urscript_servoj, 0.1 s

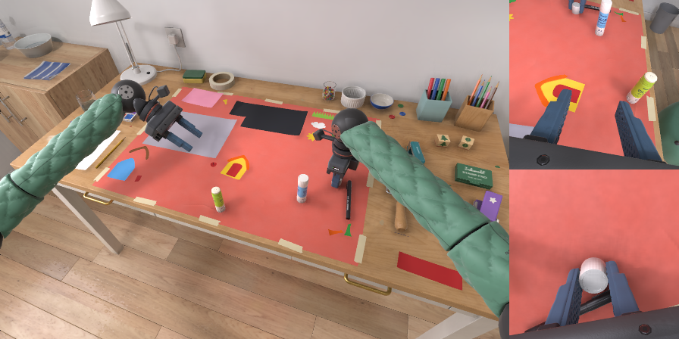R joints 81 26 -81 73 80 -91 -34, 950 -117 769, 0 0 -100, 98 -18 0, 27. L joints 60 51 -47 86 118 -80 -62, 860 298 900, 0 -82 -57, -100 0 0, 50. Torso joints 505. Camera 357 -120 1458, 60 28 -75, 35 -93 -7
servoj([1.4051, 0.4621, -1.4183, 1.2761, 1.3979, -1.5941, -0.5930]) # right
rq_move(191) # right
servoj([1.0506, 0.8818, -0.8165, 1.5050, 2.0593, -1.3948, -1.0814]) # left
rq_move(139) # left
set_torso([0.505])

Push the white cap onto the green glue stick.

servoj([1.4149, 0.4637, -1.4089, 1.2801, 1.4054, -1.6078, -0.5875]) # right
rq_move(228) # right
